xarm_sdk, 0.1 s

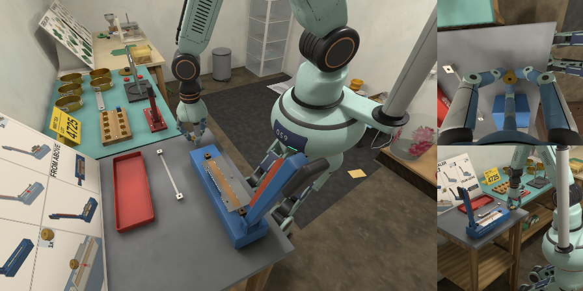R 336 -158 36, 0 0 -100, -71 70 0, 19, tips 0 -18 146, 15 9 146, -16 9 147. Base. Camera 586 342 498, -42 -61 -67, -81 58 -2
arm.set_servo_cartesian([335.9, -157.9, 35.5, -179.8, -0.1, -134.8])
arm.set_gripper_position(115)
arm.move_thumb(0.0, -17.6, 146.1)
arm.move_index(14.6, 8.9, 145.6)
arm.move_middle(-16.1, 8.7, 146.5)
base.move(0.0, 0.0, 0.0)

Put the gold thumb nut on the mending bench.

arm.set_servo_cartesian([336.3, -158.8, 27.5, -179.7, -0.1, -134.8])
arm.set_gripper_position(25)
arm.move_thumb(1.0, -2.0, 137.9)
arm.move_index(-3.6, -1.0, 134.6)
arm.move_middle(4.1, -4.1, 133.5)
base.move(-0.1, 0.0, 0.0)
